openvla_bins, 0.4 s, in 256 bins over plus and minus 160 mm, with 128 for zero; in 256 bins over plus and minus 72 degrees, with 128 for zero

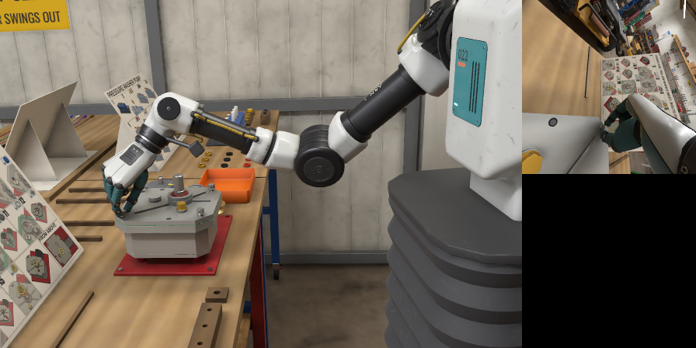R -283 71 1133, -25 82 52, -60 29 -74, 1, tips 15 36 124, 16 59 125, 7 45 62, -10 42 56, -22 41 51. Base. Camera 1442, -4 -94 -32

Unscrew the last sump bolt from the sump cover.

128 128 128 128 100 122 0 128 128 128 128 128 128 128 128 128 128 128 128 128 128 128 128 128 128
